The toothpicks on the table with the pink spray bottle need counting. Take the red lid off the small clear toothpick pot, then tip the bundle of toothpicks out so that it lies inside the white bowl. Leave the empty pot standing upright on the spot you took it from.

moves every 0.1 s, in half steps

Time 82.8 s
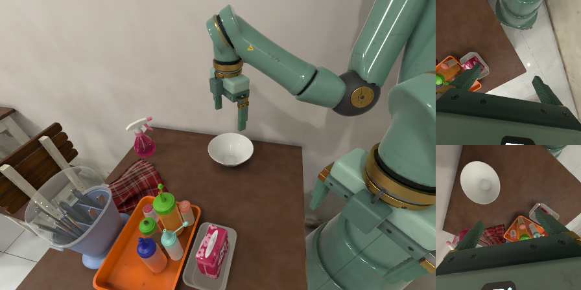C543 R501583370504600500550498413110e567558350 L545580287500600500550500414110e593529234

R500500500500500500492 L500500500500500500490
R493494500499498503500e495498496 L502500503507498503500
R482486497498494508487e488492488 L507498508513492506482
R460470491499488517500e480486479 L513498513526486512500
R439456488501480525492e474486488 L514496520542478519490
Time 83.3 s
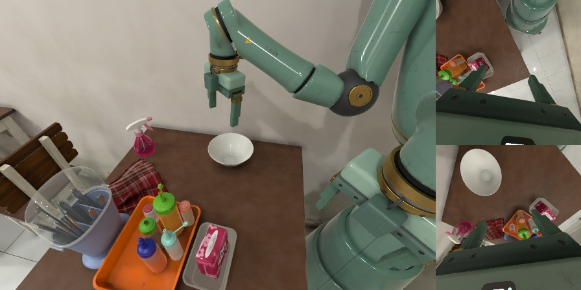C543 R495578369495600498555501417087e564556348 L547579289492599514556516419080e598532231

R425446487507472535500e477494504 L515494526552472520500
R417442489515464540492 L515492528558470519491
R417440494523458542500 L510490529557470517500
R421442494530456543493 L506486525554470512490
R429446494535454542500 L501486521551474507500
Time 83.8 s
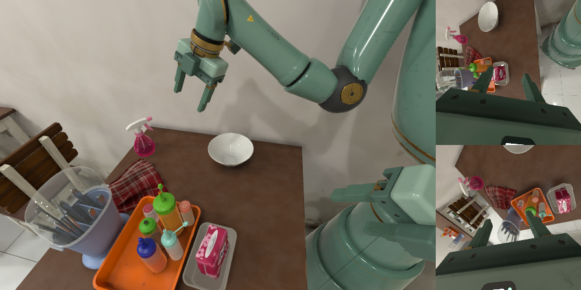C543 R476564365460591508574537444072e559555350 L550577296469579554569557455061e622546226

R433452494541454541492 L497486518546476503490
R439458495544456539500 L494486517542478500500
R446462495547458535500 L492486519538480498497
R450462495548458534500e516516542 L491488517536482497500
R450464495551458535500e515516552 L490486515535484496500
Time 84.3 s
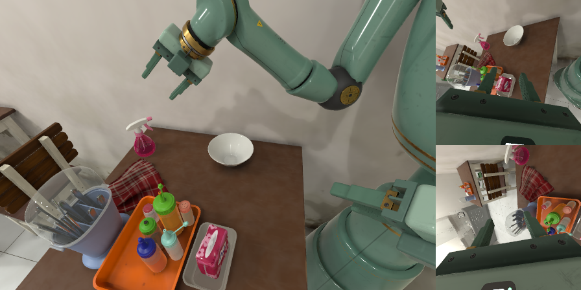C543 R462554363428567519568574498064e562558357 L548574300458556572574566492048e633552229

R455468495550460533500 L488486514533486492500
R458468492551462535503 L485486514532488490500
R461468493554464535500 L484486512529488490500
R465470493552466536494 L484486512528490488500
R467470492553468538500 L482486513527492486500
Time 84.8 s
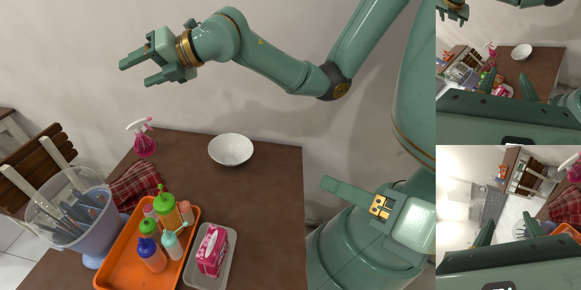C543 R453548362408535516538579548061e564561371 L544570303455540579579559515048e635554234

R469472491554470540500 L480488510525492487500
R470472492551472542500 L480488510524492486500
R472472491550472545500 L478486511525492483500
R475472489549476547500 L476486510522494482500e482506520
R477474488549478550500 L474486511522494482500e479504520
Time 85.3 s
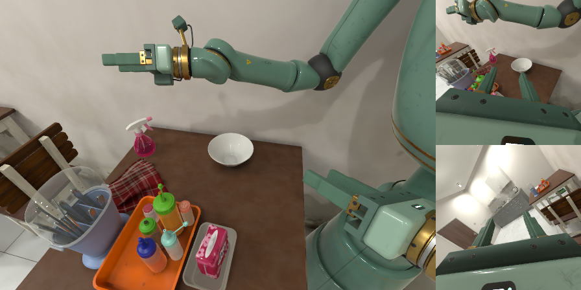C543 R444542361400493499495554584061e564560384 L538567306454528584585541533048e631555238

R479476489544480553500 L473486509521494480500e476500514
R481480488539482553500 L472486508521496480500
R487486487531486544500 L476488507516496484500
R493490492520492533500 L484492505511498487500
R499492498510496520500 L493494504
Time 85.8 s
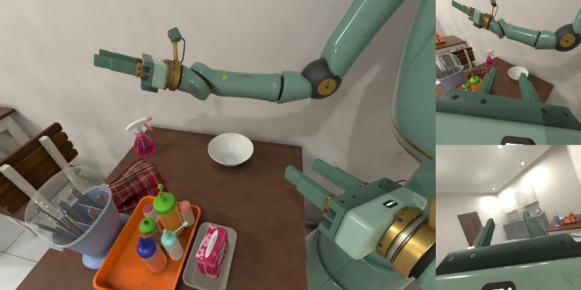C543 R438538359414455477467516593061e558559370 L531564308455521587589520541048e625555241

L499496503503500498500
L500500500
hold
hold
R500502500 L502502499
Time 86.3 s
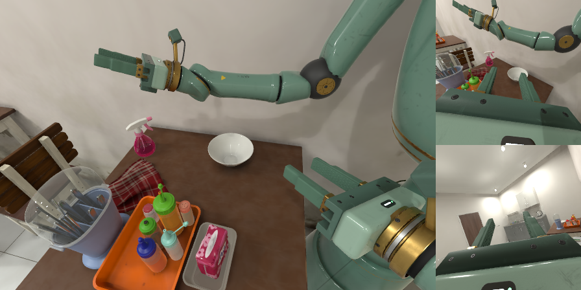C543 R438538359415453477466515593061e557558370 L531564308455521587589520541048e624555241

R500510500e499508503 L503508501e500506493
R500518500e500520500 L503518501e500514488
R500528500e501530497 L500526500e497524488
R500534500e500538496 L500534500e497532488
R500544500e500544496 L500544500e498538489
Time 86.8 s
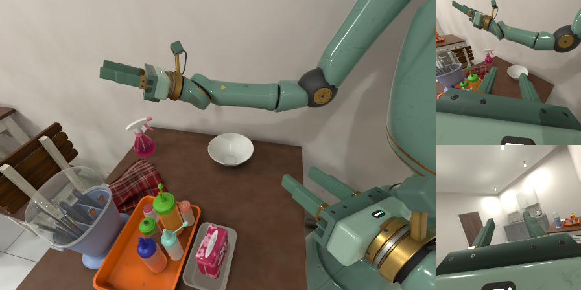C543 R438545359415454477466515593061e557564369 L531571308455521587589520541048e623559239

R500550500e500544493 L500550500e499542491
R500554500e499544491 L502554499e500542496
R501548502e501544495 L502548499e499542494
R502544499e501544497 L500544500e499542494
R502540499e501544497 L500540500e498540492
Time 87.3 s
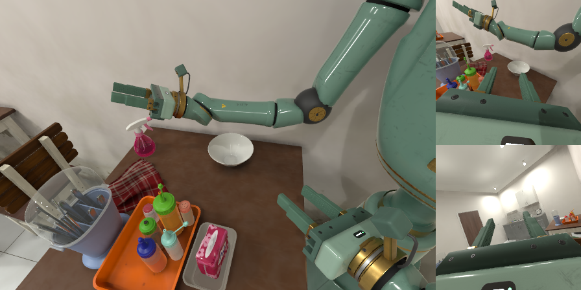C543 R438558359415454477466515593061e556576368 L531584308455521587589520541048e623571237

R500542500e501544497 L500542500e499540494
R500542500e499542498 L500542500e499540494
R500542500e501544497 L501542502e499542494
R500540500e501546497 L500542500e499542494
R500540500e501546497 L502540499e498542492
